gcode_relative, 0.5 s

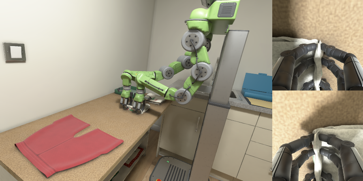R 497 145 18, 0 -10 -99, -6 -99 10, 3, tips 19 -11 145, 18 8 143, -18 10 143, -18 -9 144. L 382 151 17, 1 -10 -99, 5 99 -10, 4, tips 18 11 144, 18 -9 143, -18 -9 143, -18 11 143. Base. Camera -35 1065 466, 43 -86 -28, -88 -47 10

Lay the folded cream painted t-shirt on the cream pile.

T1 G91 G1 X0.1 Y0.1 Z43.7 A0.1 B-0.1 C0.0 S0.0
T1 M100 (middle) 0.0 -0.9 -0.4
T1 M100 (ring) 0.0 1.1 -0.1
T2 G91 G1 X0.8 Y0.0 Z44.7 A0.0 B0.0 C0.0 S0.0
T2 M100 (index) 0.0 1.2 -0.5
T2 M100 (middle) 0.0 0.5 -0.9
T2 M100 (ring) 0.0 -1.2 -0.7
